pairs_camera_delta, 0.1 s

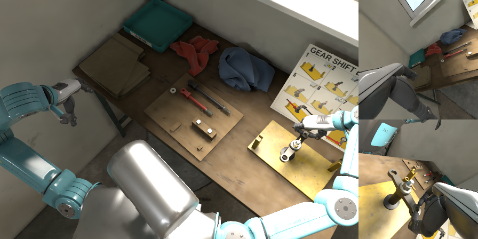R 464 55 967, 3 44 90, -91 -36 21, 10, tips 18 29 107, 18 63 108, 7 45 64. L -297 -42 792, 6 45 89, -24 87 -43, 96, tips 15 12 123, 21 -106 124, 4 -106 125. Base. Camera 1830, -5 -45 -89

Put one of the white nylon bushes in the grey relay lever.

R: position x=+1 y=+1 z=+0 grip=-2 thumb thumb_x=+0 thumb_y=+0 thumb_z=+0 index index_x=+1 index_y=-2 index_z=-1 middle middle_x=+0 middle_y=+0 middle_z=+0 | L: position x=+0 y=+0 z=+0 | base forward=+0 left=+0 turn_left=+0.0
